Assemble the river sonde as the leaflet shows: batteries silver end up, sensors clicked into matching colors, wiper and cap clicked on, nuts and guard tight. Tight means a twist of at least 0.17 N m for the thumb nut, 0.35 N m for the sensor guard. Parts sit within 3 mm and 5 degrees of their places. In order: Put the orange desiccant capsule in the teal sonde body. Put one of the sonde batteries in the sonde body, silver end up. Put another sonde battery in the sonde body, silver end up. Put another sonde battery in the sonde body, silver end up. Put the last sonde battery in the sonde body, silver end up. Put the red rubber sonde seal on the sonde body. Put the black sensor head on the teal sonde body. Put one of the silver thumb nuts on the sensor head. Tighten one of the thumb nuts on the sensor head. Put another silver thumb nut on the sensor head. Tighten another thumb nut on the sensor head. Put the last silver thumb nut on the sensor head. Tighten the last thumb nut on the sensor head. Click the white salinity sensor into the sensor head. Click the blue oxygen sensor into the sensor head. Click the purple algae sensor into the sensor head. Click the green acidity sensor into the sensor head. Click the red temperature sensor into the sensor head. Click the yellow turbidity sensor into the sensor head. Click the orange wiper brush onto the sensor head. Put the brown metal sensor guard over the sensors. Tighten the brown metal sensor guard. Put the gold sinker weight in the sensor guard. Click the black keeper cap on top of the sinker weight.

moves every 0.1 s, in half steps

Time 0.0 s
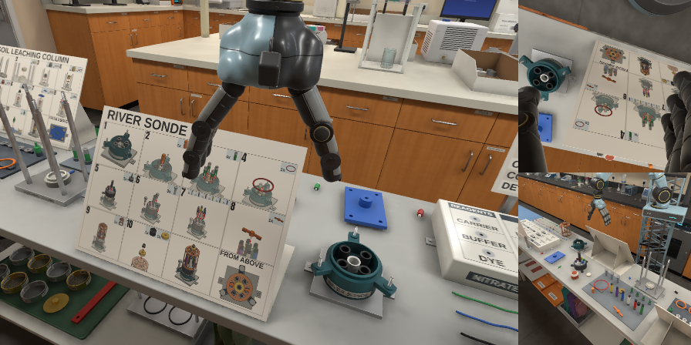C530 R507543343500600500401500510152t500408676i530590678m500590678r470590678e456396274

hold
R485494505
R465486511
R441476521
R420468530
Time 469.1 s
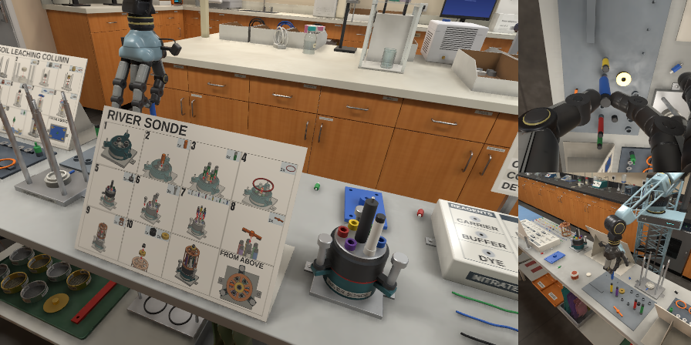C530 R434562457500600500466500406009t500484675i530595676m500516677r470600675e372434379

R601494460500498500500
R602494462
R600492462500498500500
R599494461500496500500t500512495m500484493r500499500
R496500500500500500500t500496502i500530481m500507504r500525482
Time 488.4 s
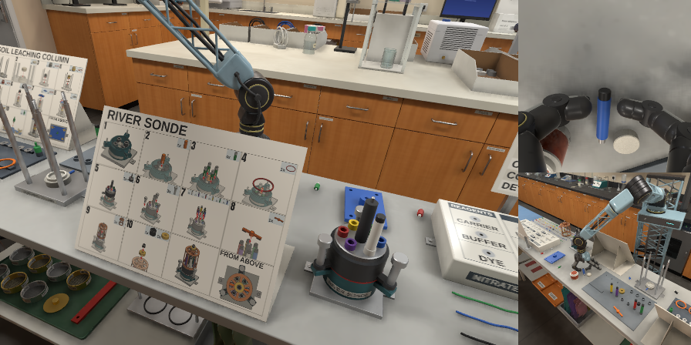C530 R502613426501600500421501439027t500474658i530624657m500524660r470625657e421467397

R500506500
R500506500
hold
R500504500
R500500500
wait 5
Rt500502500m500497500
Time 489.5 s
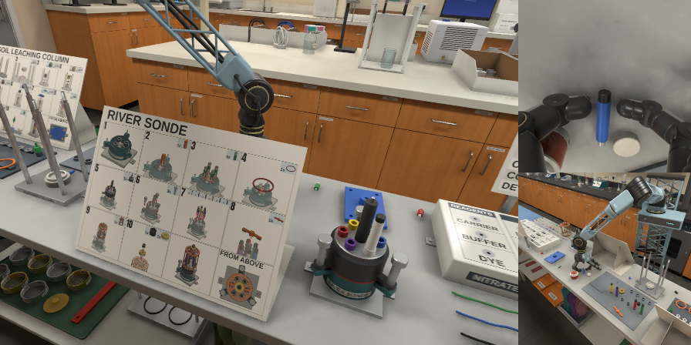C530 R502614426501600500421501439027t500474658i530624657m500524660r470625657e421467397

Rt500503500m500495500
Rt500504500m500495500
Rt500504500m500495500
Rt500504500m500495500
R500502500t500504500m500495500
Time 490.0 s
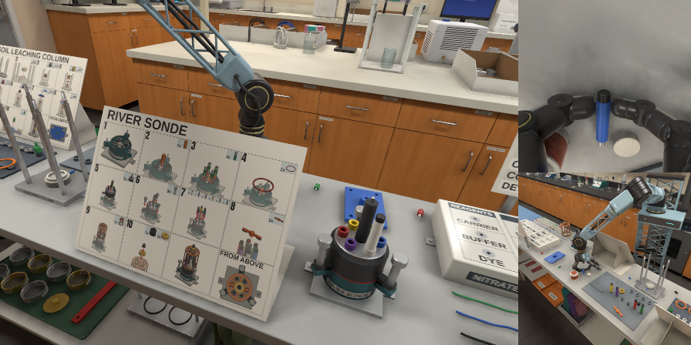C530 R502614426501600500421501439014t500478658i530624657m500516660r470625657e421467397

Rt500504500m500495500
Rt500499500m500499500
Rt500501498i500498502m500497498r500497502
Rt500502498i500494505m500496497r500493506
Ri500493506r500493506
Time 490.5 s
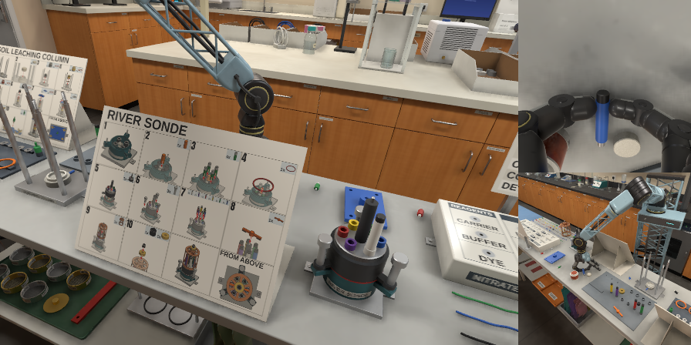C530 R502614426501600500421501439012t500479657i530621660m500514659r470621660e421467397

Rt500503499i500492506m500496499r500492506
Ri500492506r500492506
hold
Rt500503499i500492506m500495498r500492506
hold
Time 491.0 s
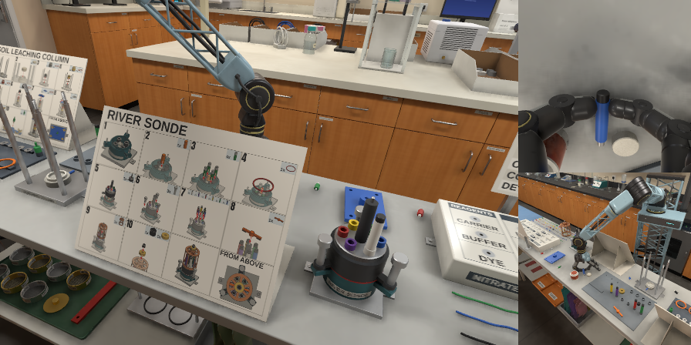C530 R502614425499600499421499439011t500480658i530617663m500514660r470617663e421468397

hold
Ri500492505r500492506
hold
hold
R502498501i500492505r500492506
R504494502
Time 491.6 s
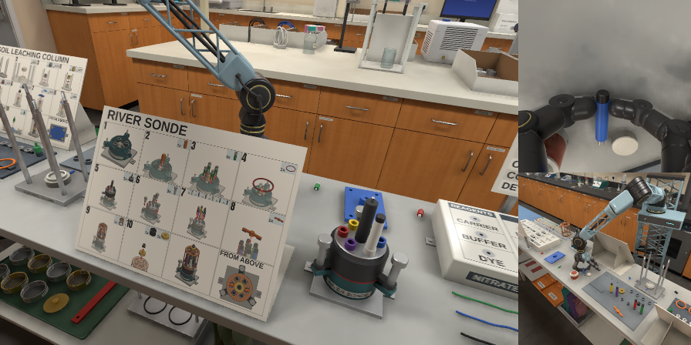C530 R502614425499600499421499439011t500479658i530613666m500514660r470614666e421468397

R501490503
R501486503i500494504r500496502
R500484500i500494504r500498501
R501482498i500495503r500498501
R500486500i500494503r500495503
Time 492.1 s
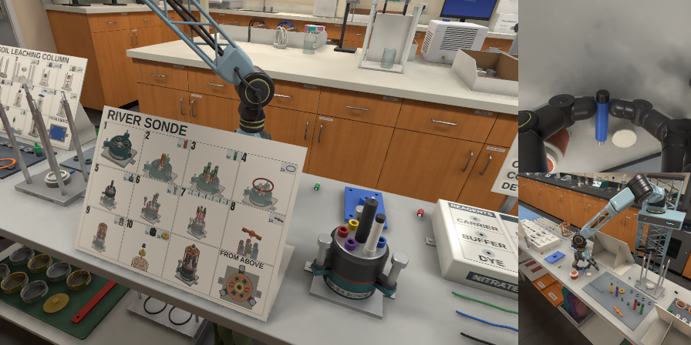C530 R502610425500600500421500439011t500479658i530604671m500514660r470608669e420465397

R499488502
hold
Ri500499501r500497501
hold
Rr500497501
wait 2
R501494498
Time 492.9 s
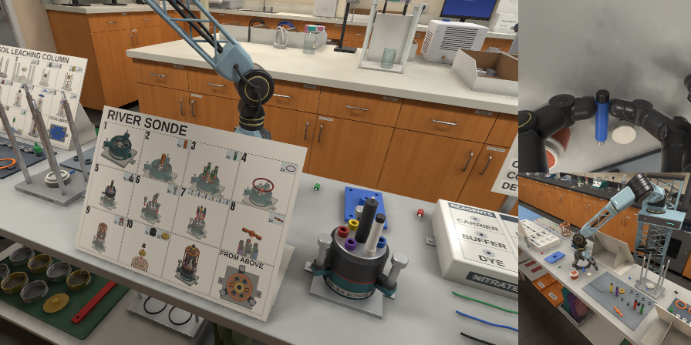C530 R502609426501600500421501439011t500479658i530600673m500514660r470601673e419464396

R499486497500498500500
R499478497500494500500
R496474498500492500500
R488474502500490500500
R479476504500486500500
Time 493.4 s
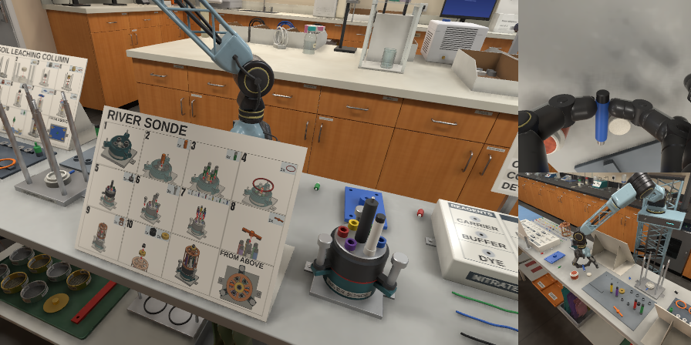C530 R501604425501600501424501435011t500479658i530600673m500514660r470601673e418459395

R468486510500482500500
R462494514500478500500
R458498517500478500500
R456500516500478500500
R456500516500478500500
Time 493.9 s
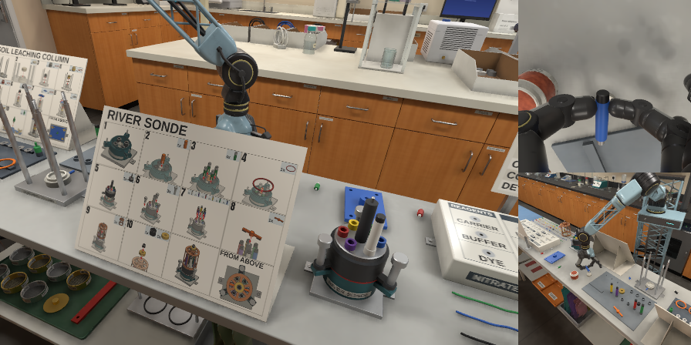C530 R491602429501600501438501422011t500479658i530600673m500514660r470601673e412455394

R456500516500478500500
R456498516500478500500
R456500516500478500500
R461504516500482500500e476500501
R466510514500486500500
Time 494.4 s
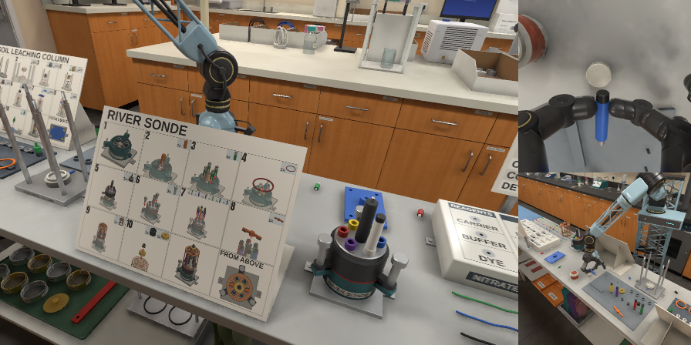C530 R480602433501600501454501411011t500479658i530600673m500514660r470601673e406452393

R474516511500490500500
R482518506
R488518504
R488518504
R487520505
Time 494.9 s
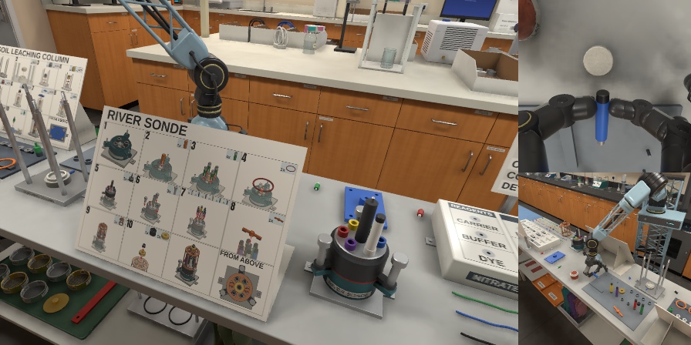C530 R475607435501600501458501409011t500479658i530600673m500514660r470601673e404455394

R490520504
R492516503
R495510502
R495506502
hold
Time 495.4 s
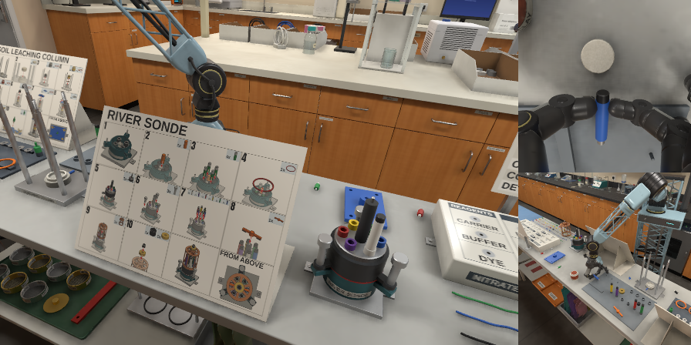C530 R473610436500600500458500409011t500479658i530600673m500514660r470602673e404457395

R497504501503500499500
hold
R498504499
hold
R498504499501502498500
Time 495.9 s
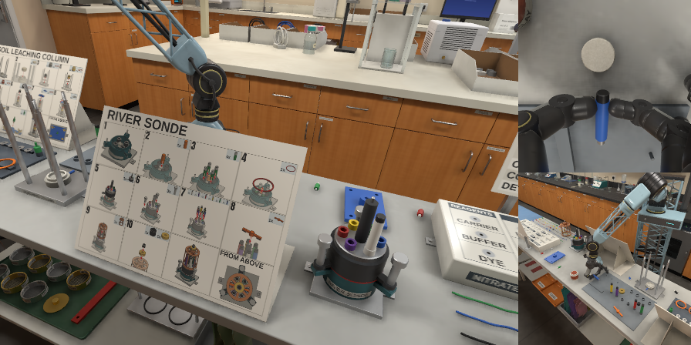C530 R473610436500600500459500409011t500479658i530600673m500514660r470602672e404458395

R498506499498502499500
R499508502495500502500
R499508502495500502500
R500508500493502501500
R498506499492502503500
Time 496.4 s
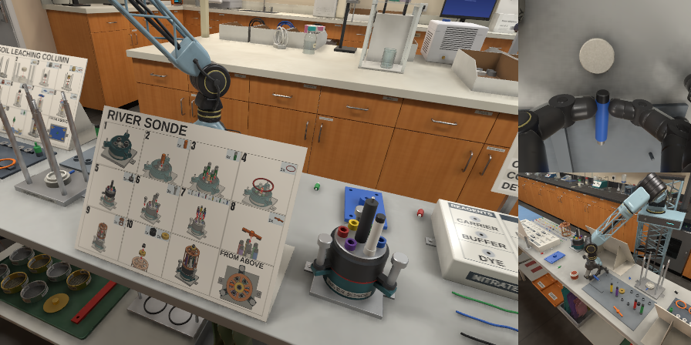C530 R473611436498600494459494409011t500479658i530600673m500514660r470601673e403462397

R499504502495500502500
R502502501497500501500
hold
hold
R500500500500500500500
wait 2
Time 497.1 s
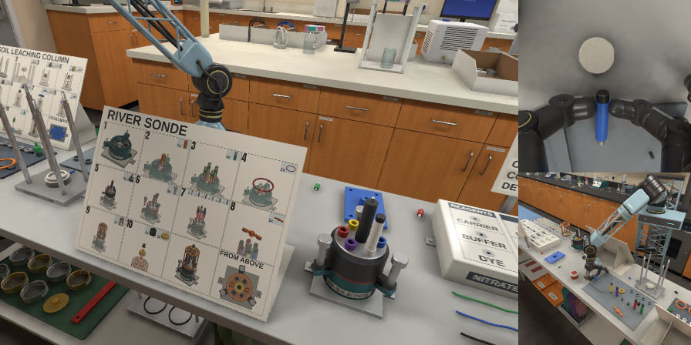C530 R473612436496599491459490410011t500479658i530600673m500514660r470601673e404464398

hold
hold
hold
R500502500
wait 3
Rt500502499m500498499
Rt500501500m500499500r500501500
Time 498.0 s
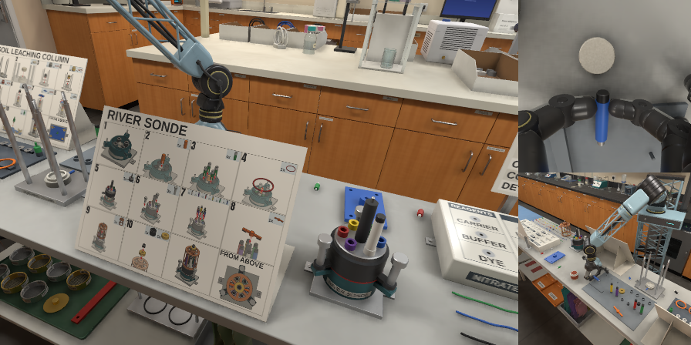C530 R473612436496599491459490410011t500479658i530600673m500514660r470601673e404464398

Rt500499500m500501500r500501500
Rr500499500
Rt500498500m500501500r500499500
Rm500501500
Rt500495500i500502499m500505500r500501500
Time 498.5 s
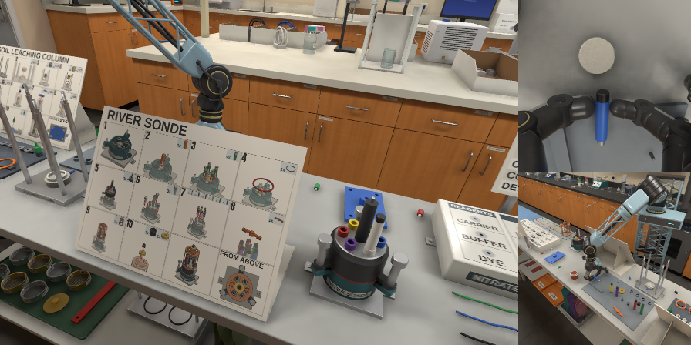C530 R473612436496599491459490410015t500478658i530600673m500516660r470602672e404464398

Ri500513493m500507500r500507496
Rt500498500i500516490r500514491
Ri500516489r500519487
Rt500501500i500512491r500515489
Ri500508493
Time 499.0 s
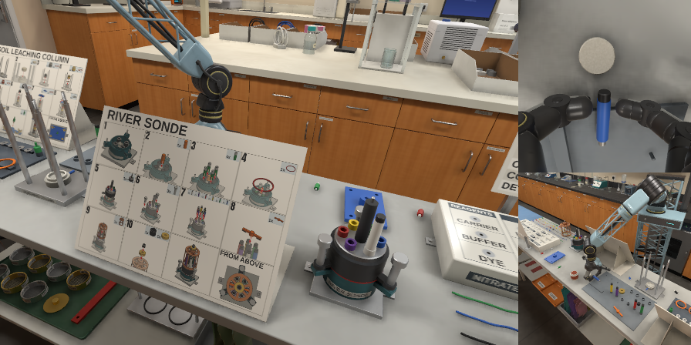C530 R473612436496600491459490410024t500475658i530622660m500522660r470622659e404464398

Ri500504496r500503497
Ri500502498
Ri500505496r500501499
hold
Ri500503497
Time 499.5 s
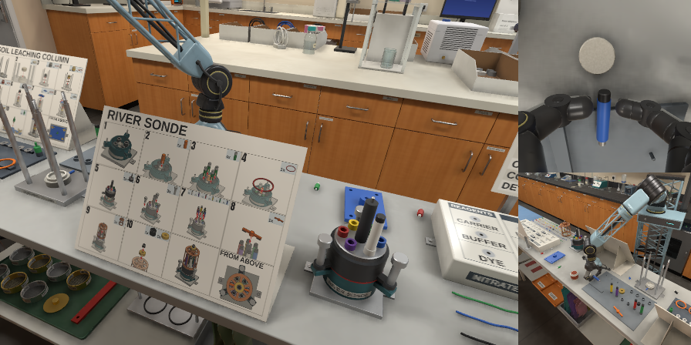C530 R473612436496600491459490410024t500475658i530624657m500522660r470624657e404464398

hold
hold
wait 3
R500494500
R500488500
R500480500
